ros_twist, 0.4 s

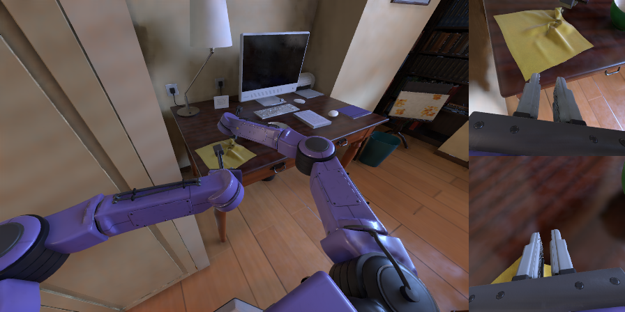R 760 -376 61, 58 -50 -64, -65 -76 0, 15. L 486 -189 100, 74 -36 -57, -44 -90 0, 22. Camera 126 -38 503, 68 -34 -65, -45 -89 0

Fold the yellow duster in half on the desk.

right_twist: {linear: {x: 0.027, y: -0.014, z: -0.049}, angular: {x: 0.00, y: 0.01, z: 0.02}}
right_gripper: {position: 0.015}
left_twist: {linear: {x: 0.133, y: -0.024, z: -0.088}, angular: {x: 0.04, y: 0.08, z: 0.27}}
left_gripper: {position: 0.022}
